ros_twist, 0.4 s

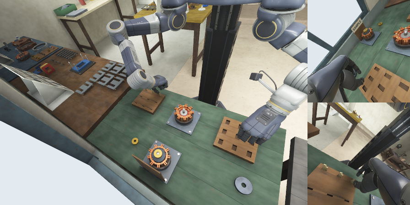R 347 -186 870, -9 1 -100, -99 11 9, 5, tips 15 32 125, 15 61 126, 6 44 74, -10 40 66, -21 39 60. L 462 254 932, 0 0 -100, -91 43 0, 5, tips 15 -33 124, 16 -61 125, 7 -44 74, -10 -40 66, -22 -39 60. Base. Camera 780 165 1441, -46 -45 -77, -53 83 -17

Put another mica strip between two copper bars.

right_twist: {linear: {x: 0.001, y: -0.004, z: -0.033}, angular: {x: 0.00, y: 0.00, z: 0.00}}
right_gripper: {position: 0.006}
right_thumb: {thumb_x: 0.000, thumb_y: 0.000, thumb_z: 0.000}
right_index: {index_x: 0.000, index_y: 0.000, index_z: 0.000}
right_middle: {middle_x: 0.000, middle_y: 0.000, middle_z: 0.000}
right_ring: {ring_x: 0.000, ring_y: 0.000, ring_z: 0.000}
right_little: {little_x: 0.000, little_y: 0.000, little_z: 0.000}
left_twist: {linear: {x: 0.000, y: 0.000, z: 0.000}, angular: {x: 0.00, y: 0.00, z: 0.00}}
left_gripper: {position: 0.004}
left_thumb: {thumb_x: 0.000, thumb_y: 0.000, thumb_z: 0.000}
left_index: {index_x: 0.000, index_y: 0.000, index_z: 0.000}
left_middle: {middle_x: 0.000, middle_y: 0.000, middle_z: 0.000}
left_ring: {ring_x: 0.000, ring_y: 0.000, ring_z: 0.000}
left_little: {little_x: 0.000, little_y: 0.000, little_z: 0.000}
cmd_vel: {linear: {x: 0.000, y: 0.000}, angular: {z: 0.000}}
